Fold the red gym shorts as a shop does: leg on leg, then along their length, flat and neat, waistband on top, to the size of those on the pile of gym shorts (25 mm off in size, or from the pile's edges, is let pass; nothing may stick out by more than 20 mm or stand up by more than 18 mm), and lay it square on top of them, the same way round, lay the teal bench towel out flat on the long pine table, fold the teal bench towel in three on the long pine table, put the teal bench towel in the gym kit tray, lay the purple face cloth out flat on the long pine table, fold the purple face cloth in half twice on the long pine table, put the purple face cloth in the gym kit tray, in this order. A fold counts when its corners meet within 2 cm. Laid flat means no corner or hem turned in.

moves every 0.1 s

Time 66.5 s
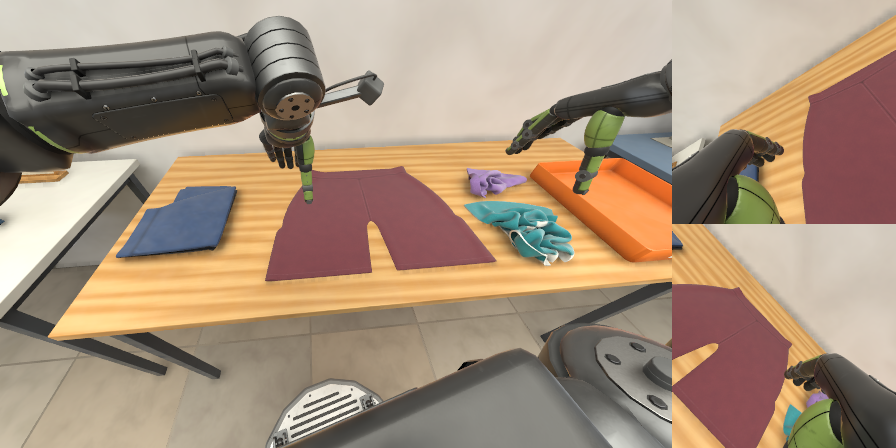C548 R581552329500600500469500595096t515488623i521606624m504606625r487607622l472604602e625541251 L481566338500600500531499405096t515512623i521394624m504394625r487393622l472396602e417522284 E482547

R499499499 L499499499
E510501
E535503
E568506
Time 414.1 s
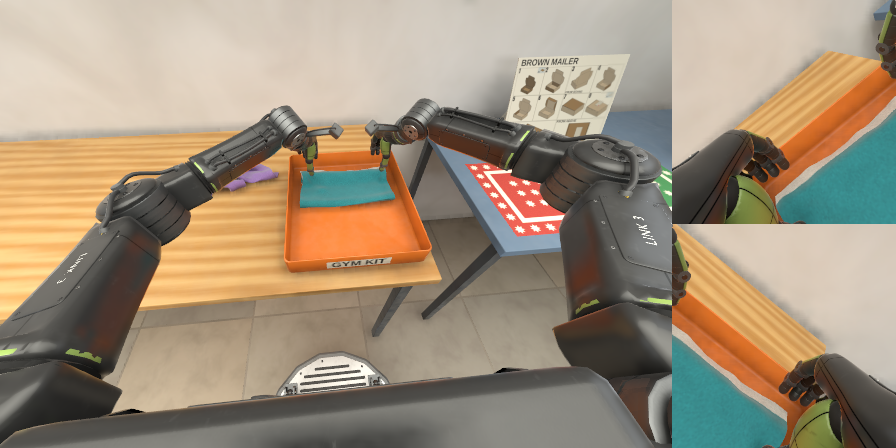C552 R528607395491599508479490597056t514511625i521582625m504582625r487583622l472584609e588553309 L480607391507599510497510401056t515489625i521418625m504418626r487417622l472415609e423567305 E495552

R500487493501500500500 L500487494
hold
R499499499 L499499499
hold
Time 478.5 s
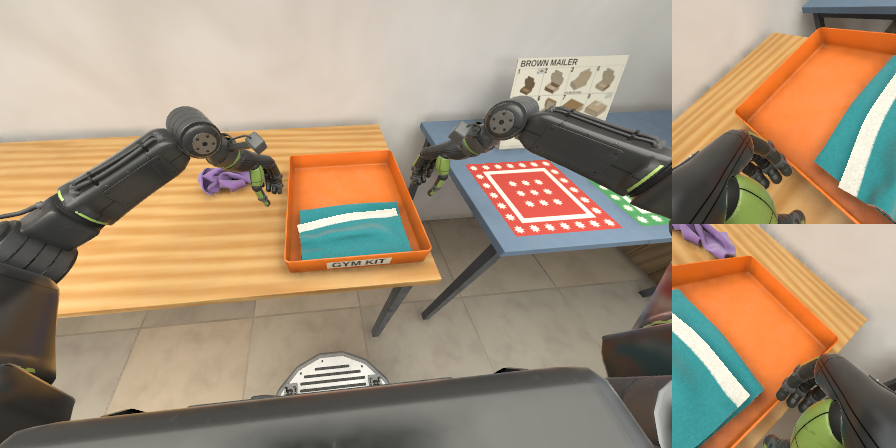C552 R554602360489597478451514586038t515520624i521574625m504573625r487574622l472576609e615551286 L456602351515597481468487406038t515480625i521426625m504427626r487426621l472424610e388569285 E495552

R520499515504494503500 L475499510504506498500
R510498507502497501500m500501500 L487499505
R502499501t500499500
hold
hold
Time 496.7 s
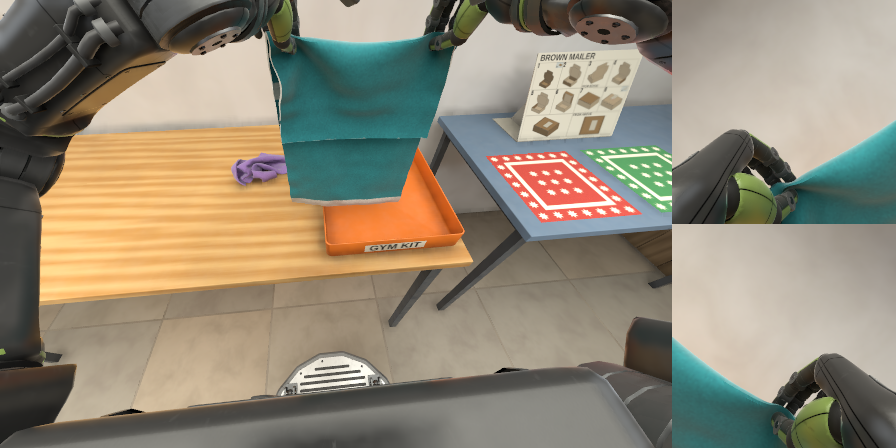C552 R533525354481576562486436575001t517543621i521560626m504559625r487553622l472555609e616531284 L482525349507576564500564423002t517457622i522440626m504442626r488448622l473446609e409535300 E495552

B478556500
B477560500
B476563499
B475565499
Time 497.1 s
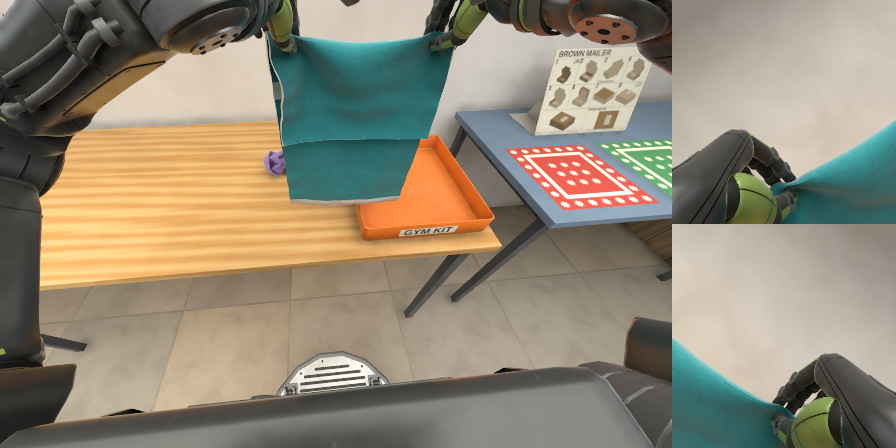C552 R533525354481576562486435575001t517543621i521560626m504559625r487553622l472555609e618531284 L482525349507576564500564424002t517457622i522440626m504442626r488448622l473446609e410535300 E495552

B474567499
B474568500
B474568500
B474568500
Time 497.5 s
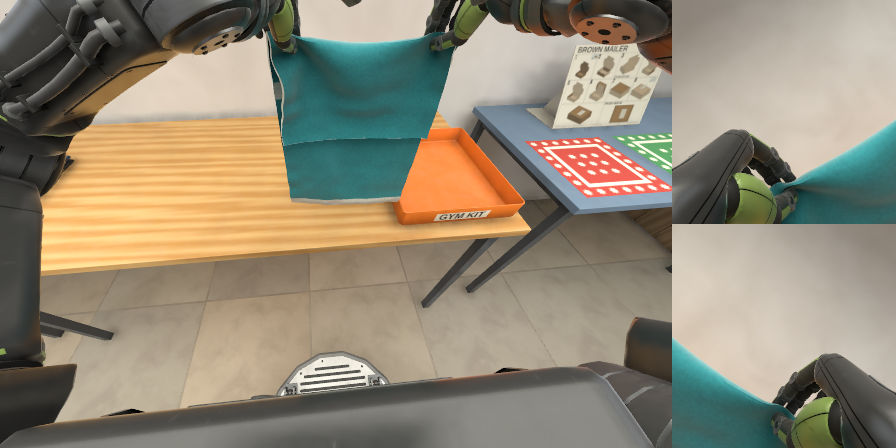C552 R533525354481576562486435575001t517543621i521560626m504559625r487553622l472555609e618531284 L482525349507576564500564424002t517457622i522440626m504442626r488448622l473446609e411535301 E495552

B474568500
B474566499
B475564499
B477562500
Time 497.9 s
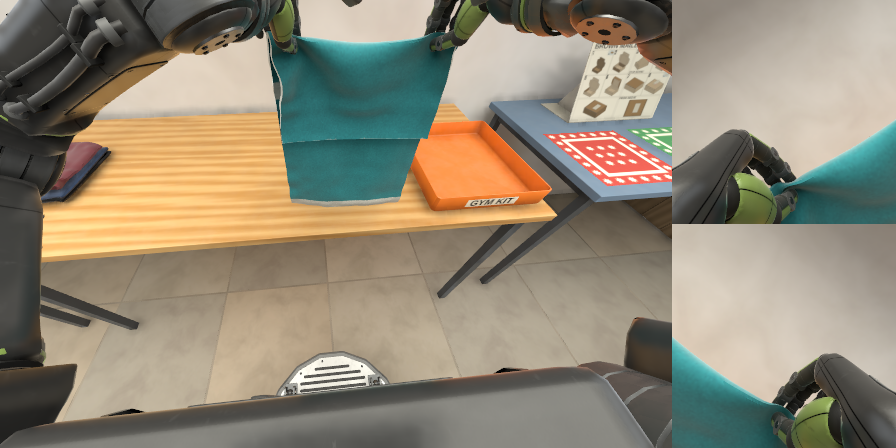C552 R533525354481576562486435575001t517543621i521560626m504559625r487553622l472555609e618531284 L482525349507576564500564424002t517457622i522440626m504442626r488448622l473446609e411535301 E495552

B478558500
B479554499
B481550499
B483546500
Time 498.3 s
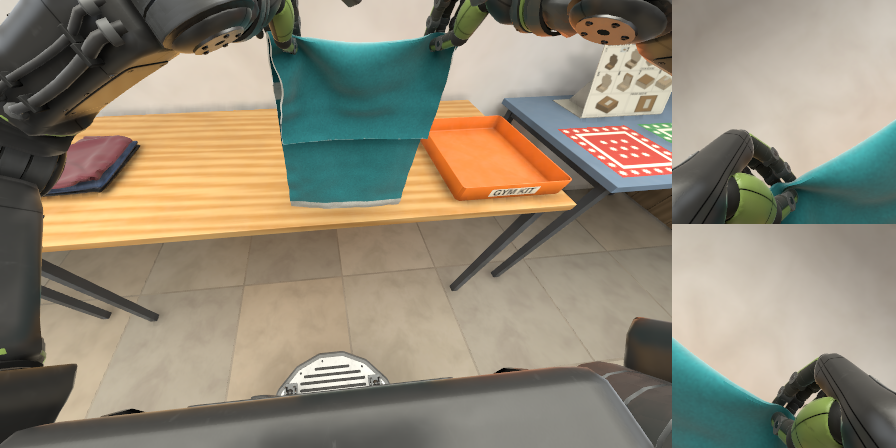C552 R533525354481576562486435575001t517543621i521560626m504559625r487553622l472555609e617531284 L482525350508576564500564424002t517457622i522440626m504442626r488448622l473446609e410535301 E495552

B484540500
B486535500
B489529500
B492523500
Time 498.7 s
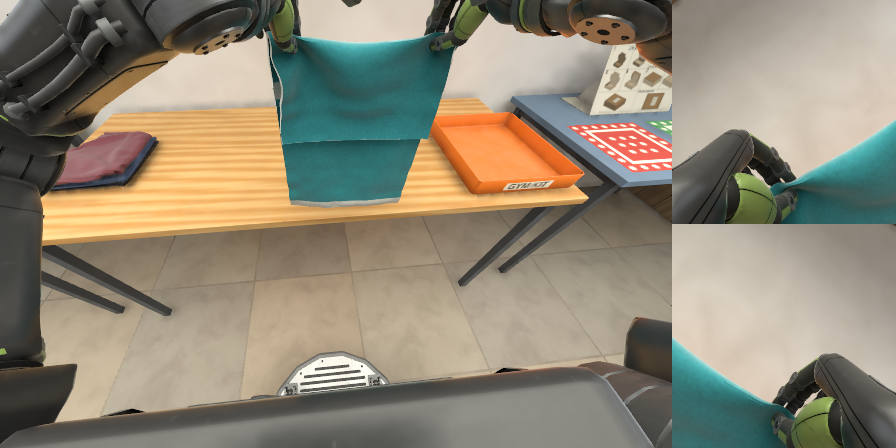C552 R533524355482576562486435575001t517543621i521560626m504559625r487553622l472555609e616531284 L482525350508576564500565424002t517457622i522440626m504442626r488448622l473446609e409535300 E495552

B494516500
B496510500
hold
hold
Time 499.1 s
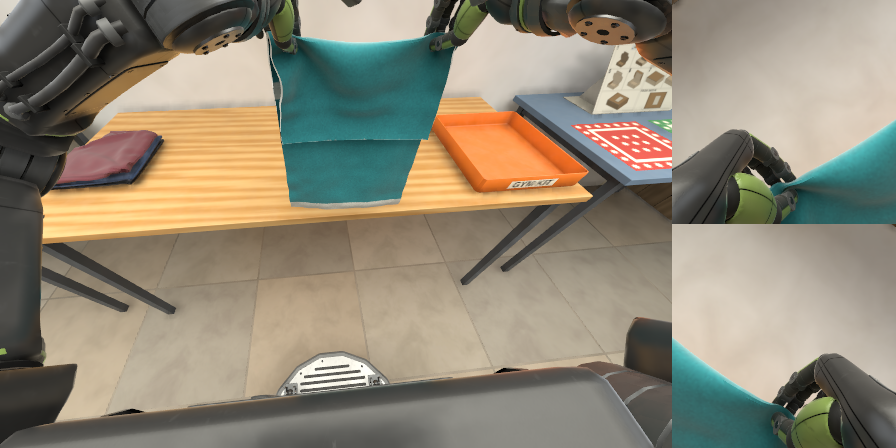C552 R533525355482576562486435575001t517543621i521560626m504559625r487553622l472555609e615531283 L482525350508576564500564424002t517457622i522440626m504442626r488448622l473446609e408535299 E495552

hold
hold
R498498498500500500500
hold
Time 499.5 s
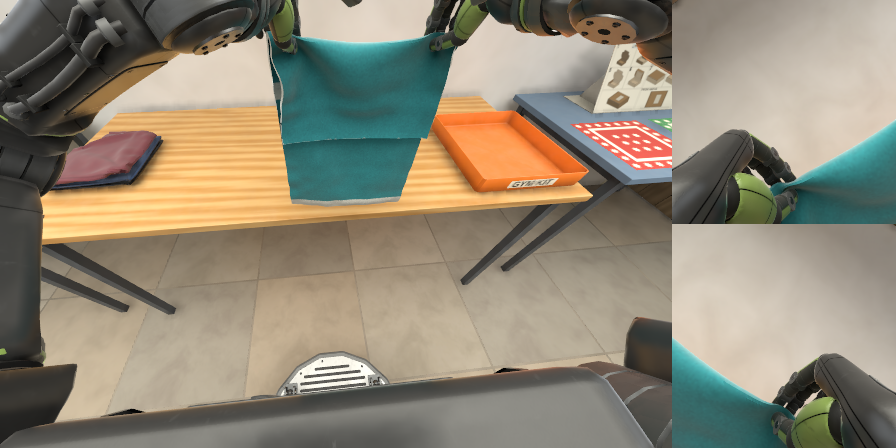C552 R533525354481576562486436575001t516543621i521560626m504559625r487553622l472555609e614531282 L482525349507576564500564424002t517457622i522440626m504442626r488448622l473446609e407535299 E495552

hold
hold
hold
hold
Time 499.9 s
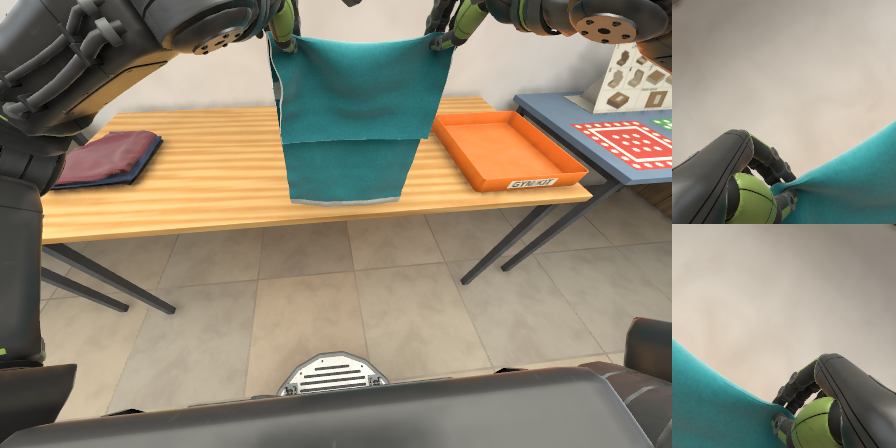C552 R533525354481576562486436575001t516543621i521560626m504559625r487553622l472555609e614531283 L482525349507576564500564424002t517457622i522440626m504442626r488448622l473446609e407535299 E495552

hold
hold
hold
hold
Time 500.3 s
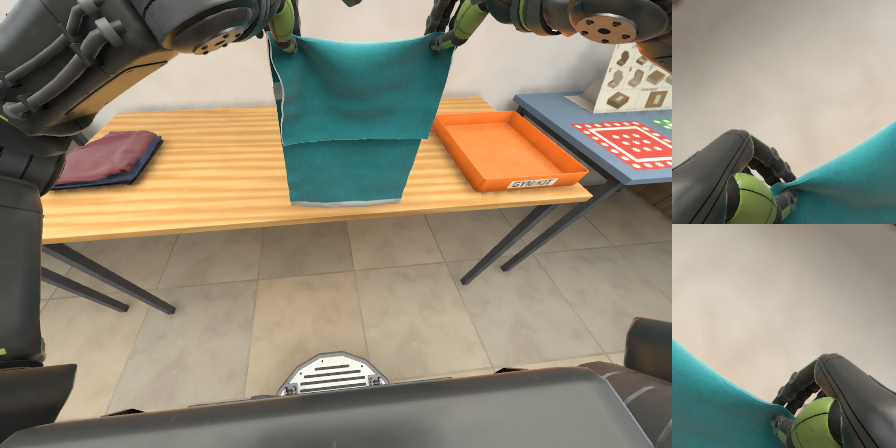C552 R533525354481576562486436575001t516543621i521560626m504559625r487553622l472555609e614531283 L482525349507576564500564424002t517457622i522440626m504442626r488448622l473446609e407535299 E495552

hold
hold
hold
hold
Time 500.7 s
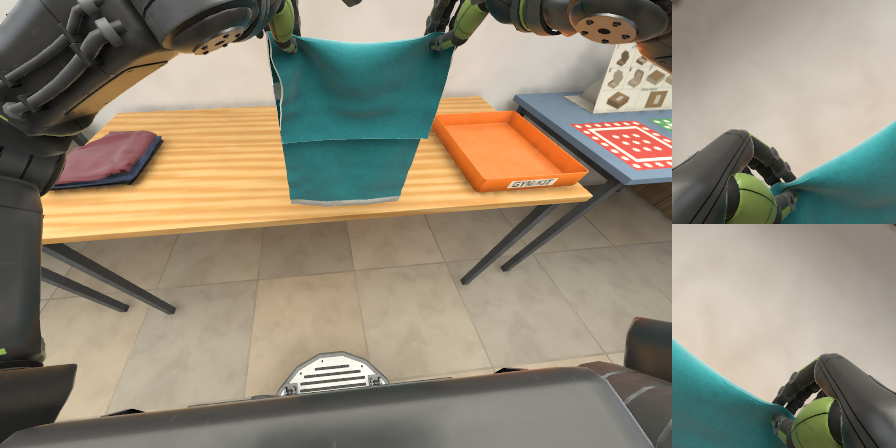C552 R533525354481576562486436575001t516543621i521560626m504559625r487553622l472555609e614531283 L482525349507576564500564424002t517457622i522440626m504442626r488448622l473446609e407535299 E495552

hold
hold
hold
hold
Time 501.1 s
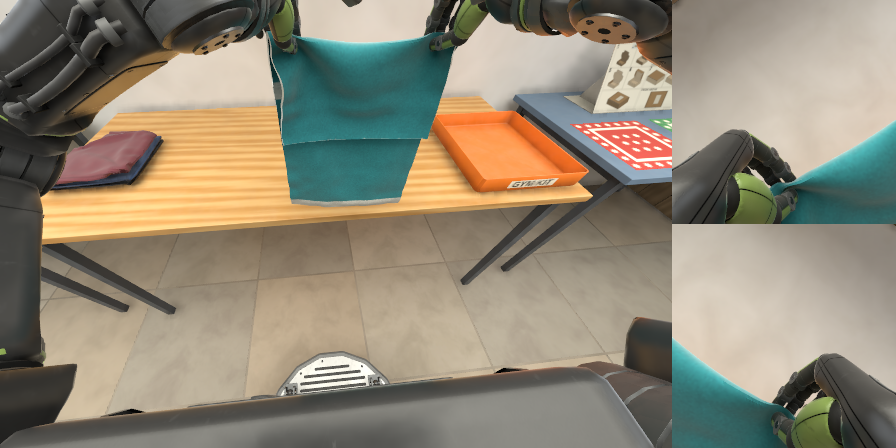C552 R533525354481576562486436575001t516543621i521560626m504559625r487553622l472555609e614531283 L482525349507576564500564424002t517457622i522440626m504442626r488448622l473446609e407535299 E495552

hold
hold
hold
hold
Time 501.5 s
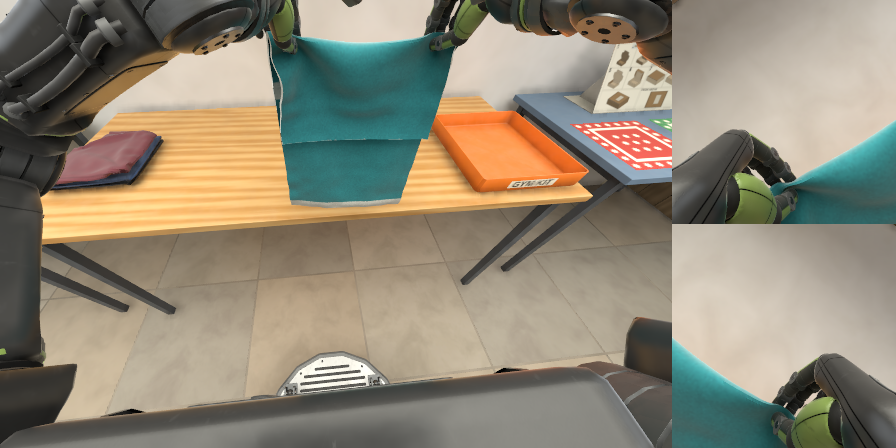C552 R533525354481576562486436575001t516543621i521560626m504559625r487553622l472555609e614531283 L482525349507576564500564424002t517457622i522440626m504442626r488448622l473446609e407535299 E495552

hold
hold
hold
hold
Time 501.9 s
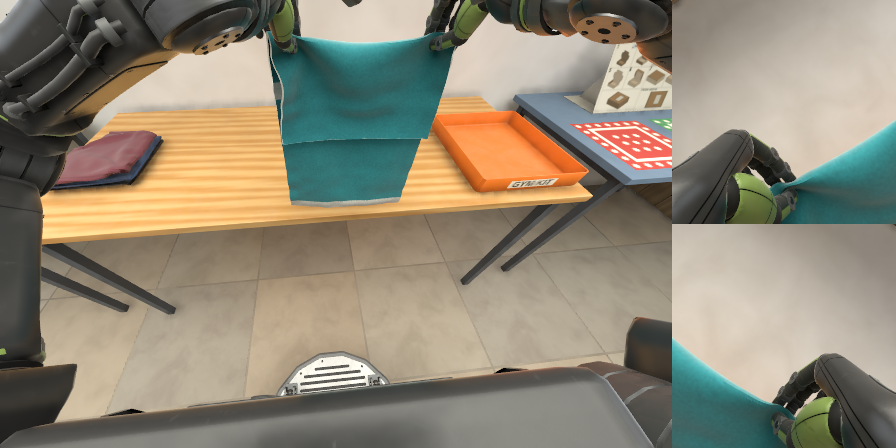C552 R533525354481576562486436575001t516543621i521560626m504559625r487553622l472555609e614531283 L482525349507576564500564424002t517457622i522440626m504442626r488448622l473446609e407535299 E495552

hold
hold
hold
hold
R495507496499500500500 L496507495499500500500
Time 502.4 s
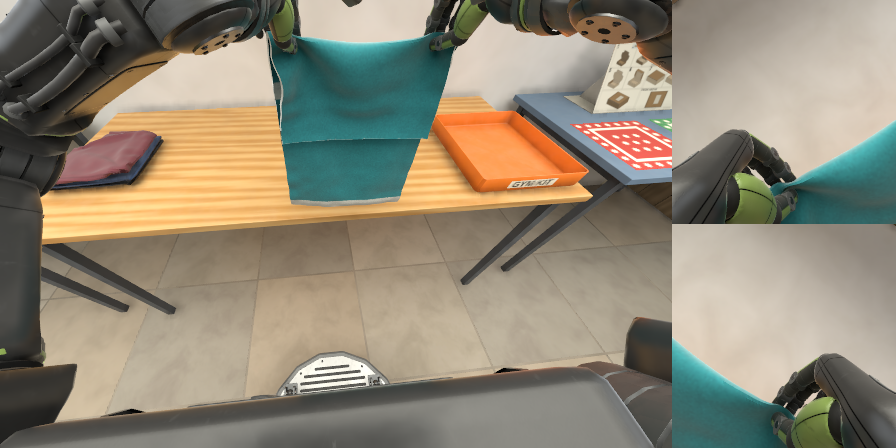C552 R533525354481576562486436575001t516543621i521560626m504559625r487553622l472555609e614531283 L482525349507576564500564423002t517457622i522440626m504442626r488448622l473446609e407535299 E495552

R492516493498500499500 L492516493498500500500
R489523491498500499500 L489523492497500500500
R489525490497500499500 L489525491497500500500
R489528491496500499500 L489529491497500500500
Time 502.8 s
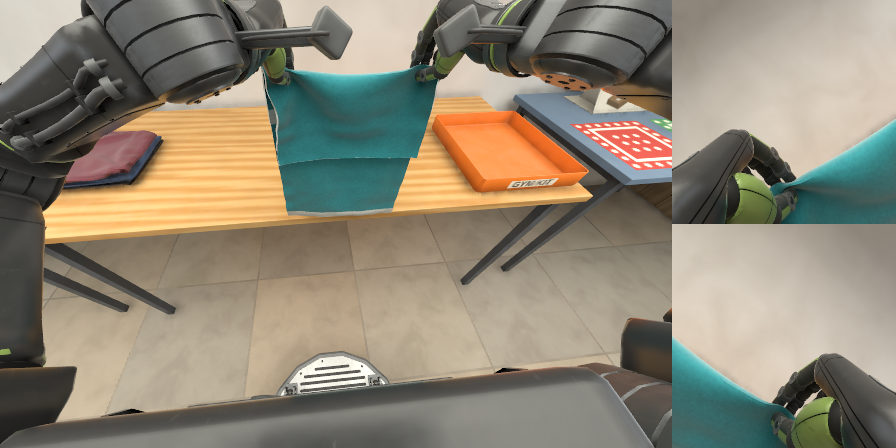C552 R529535351482579558485439578001t516543621i521560626m504559625r487553622l472555609e614533284 L478535346507579561500561421002t517458622i522440626m504442626r488448622l473446609e403540298 E495552

R488531493496500499500 L489531493497500500500
R488534495497500499500 L488533495497499500500e485518493
R488535497498500500500 L488535497497499500500e485519492
R488536498498500500500e495508509 L488537497497500500500e485521490
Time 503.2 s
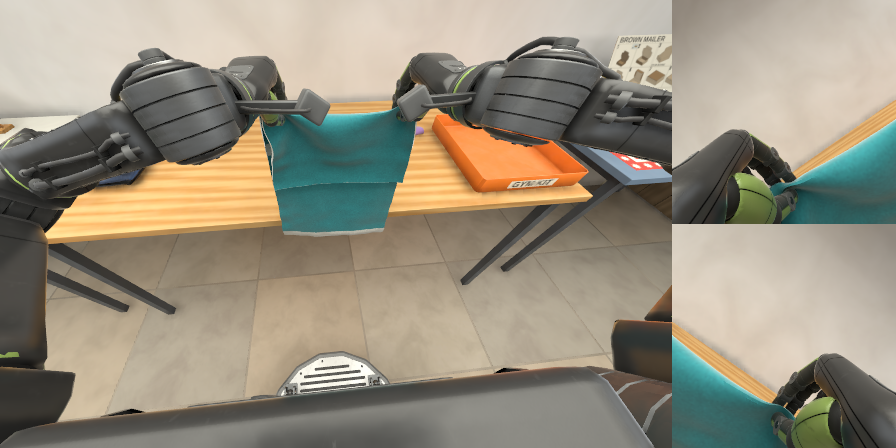C552 R524551349482582555485442580001t516543621i521560626m504559625r487553622l472555609e612537288 L473551344507582557500557418002t517458622i522440626m504442626r488448622l473446609e397548295 E495552

R488538498498500499500 L488538497
R488538498498500499500 L488537497498500501500
R489539497497500499500 L489538498497500501500
R490538498 L490538499e487520487
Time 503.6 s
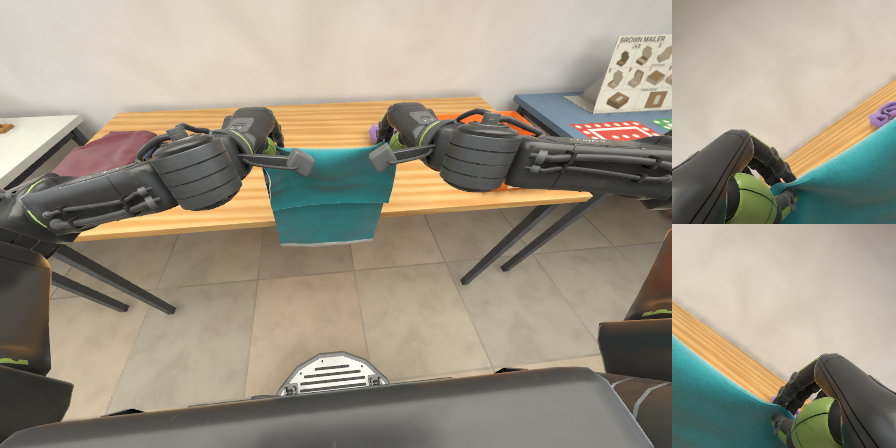C552 R519568348483584552484446582001t516543622i521560626m504559625r487553622l472555609e609542293 L469568344507584554500554416002t517458622i522440626m504442626r488448622l473446609e391558290 E495552

R490537498498500499500 L490537498498500500500e487519486
R491536498498500499500 L490536498498500500500e489518486
R492534498498500500500 L491534498498500500500e491516487
R493532499498500500500 L493532498498500500500
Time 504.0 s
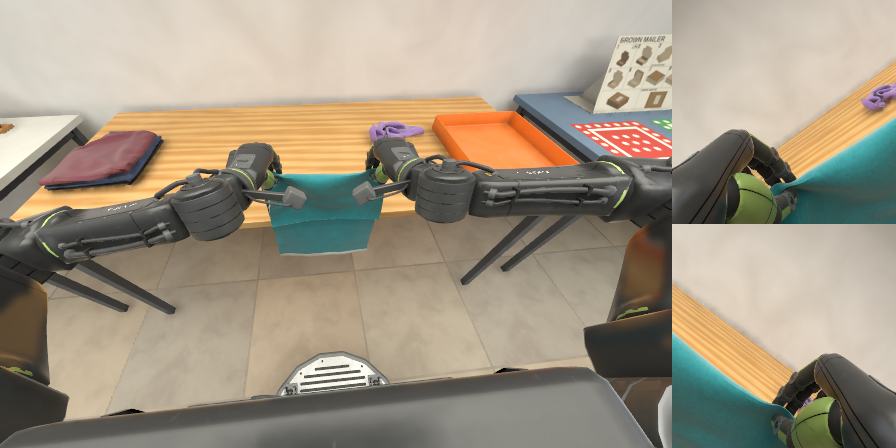C552 R516584348483585549484448584002t516543622i521560626m504559625r487553622l472555609e606549297 L465583343507585552500552414002t517458622i522440626m504442626r488448622l473446609e386566284 E495552

R494530499 L494530498498500500500
R495526499499500499500e493512506 L494526499
R496521499e494507505 L495522499499500500500
R497512499499500500500e496505503 L498512499
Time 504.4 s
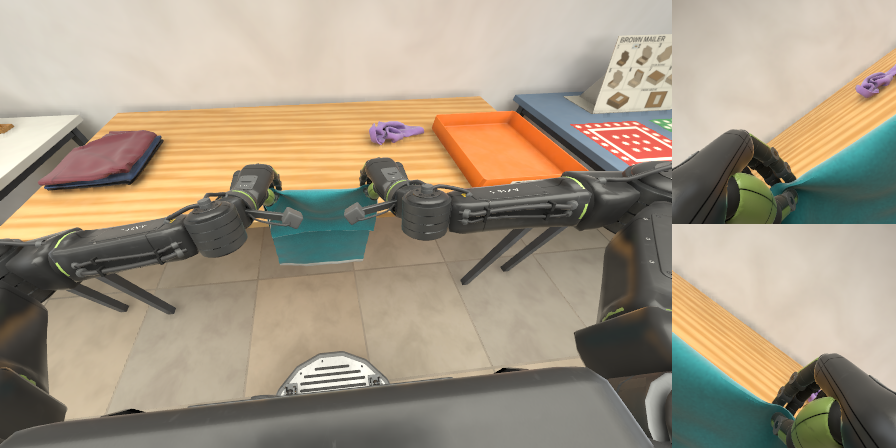C552 R514594348484586548483450585002t516543622i521560626m504559625r487553622l472555609e603555300 L463594343507586550500550413002t517458622i522440626m504442626r488448622l473446609e384572280 E495552

hold
L500499499
hold
hold
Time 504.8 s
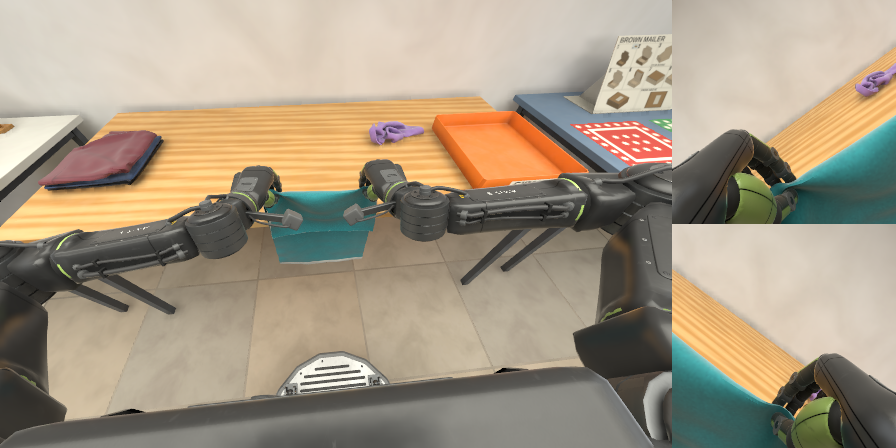C552 R513595348484586547484450585002t516543622i521560626m504559625r487553622l472555609e603556300 L463595343507586550500550413002t517458622i522440626m504442626r488448622l473446609e384572280 E495552

hold
R501499499 L501498500
hold
R501499499
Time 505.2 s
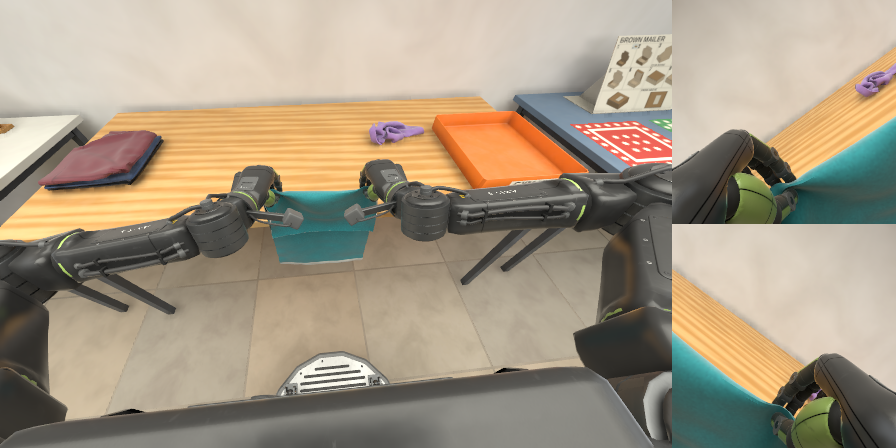C552 R514595348484586548484450585002t516543622i521560626m504559625r487553622l472555609e603556300 L463594343507586550500550413002t517458622i522440626m504442626r488448622l473446609e384572280 E495552

hold
hold
hold
hold
B504500500
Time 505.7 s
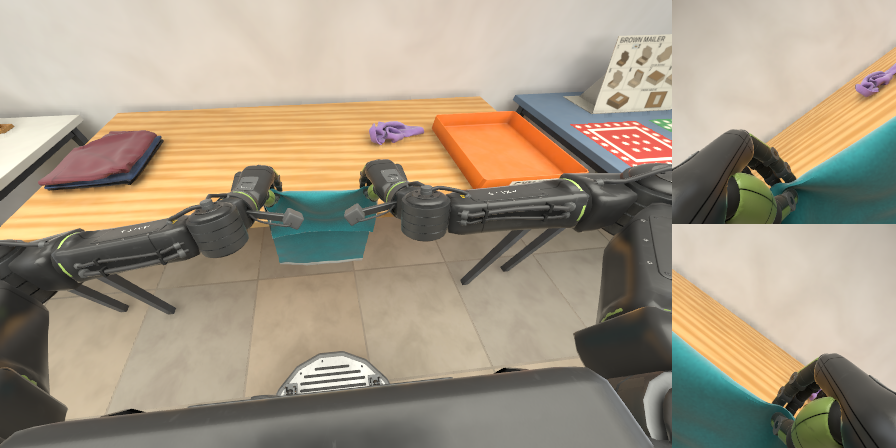C552 R514595348484587547484450585002t516543622i521560626m504559625r487553622l472555609e603556300 L463594343507586550500550413002t517458622i522440626m504442626r488448622l473446609e384572280 E495552

B512500500
B522500500
B532500501
B541500501
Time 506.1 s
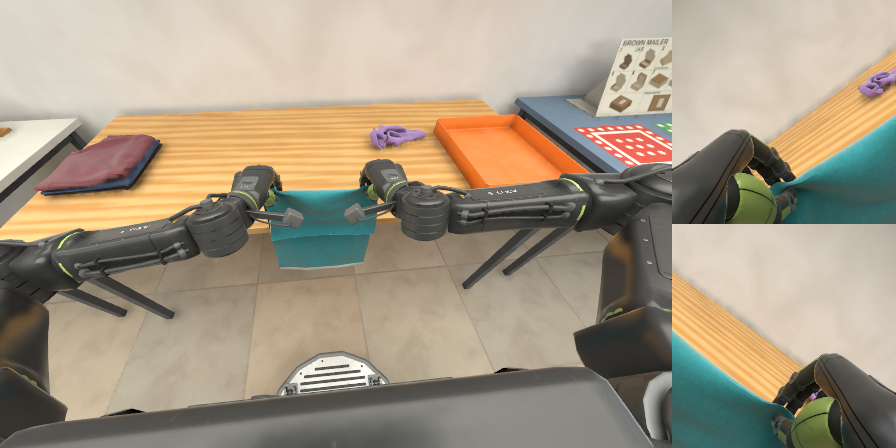C552 R514594349484586548484450585002t516543622i521560626m504559625r487553622l472555609e603556301 L463594344507586550500550414002t517458622i522440626m504442626r488448622l473446609e384572281 E495552

B548500500
B553500500
R500499500 B556500501
B557500501
